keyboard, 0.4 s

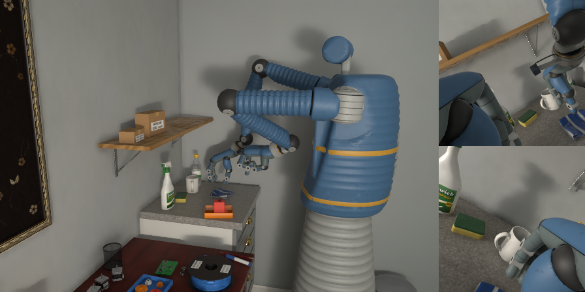R -3 667 2099, -7 100 3, -92 -8 38, 53, tips 26 35 198, 37 114 199, 7 115 200, -22 115 194. L 149 535 1813, -31 91 28, 84 40 -36, 0, tips 36 -69 129, 32 -76 198, 11 -70 120, -18 -65 107. Camera 1637, 0 21 98, 100 0 0

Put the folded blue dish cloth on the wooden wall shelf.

R> a2 f2 w1 z6 thumb 0 -3 0 index 0 3 0 middle 0 3 0 ring 0 3 0
